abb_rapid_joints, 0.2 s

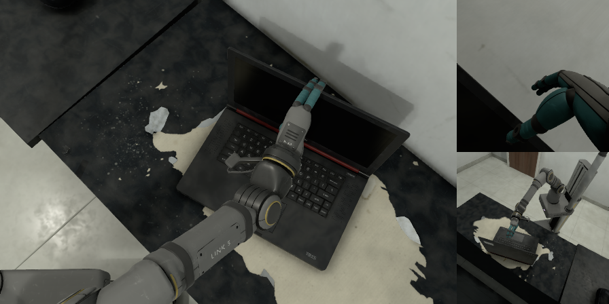R joints -19 43 19 78 -49 -35 30, 567 452 302, 41 70 -58, 29 50 81, 77, tips 13 -5 105, 18 84 105, 3 84 106. Torso joints 505. Camera 423 94 1030, 0 35 -94, 100 -1 0
MoveAbsJ [-19.4,43.0,19.1,78.1,-48.9,-34.9,29.5], vmax, fine, tool0;
g_MoveTo 76.9;
Set_thumb [13.0,-5.1,104.7];
Set_index [17.7,84.5,105.2];
Set_middle [3.4,84.4,105.6];
Set_torso [505.0];

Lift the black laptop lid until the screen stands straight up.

MoveAbsJ [-15.3,34.7,19.2,89.8,-48.5,-39.1,29.5], vmax, fine, tool0;
g_MoveTo 80.6;
Set_thumb [13.1,-10.6,103.1];
Set_index [17.7,88.3,105.1];
Set_middle [3.4,89.6,105.5];
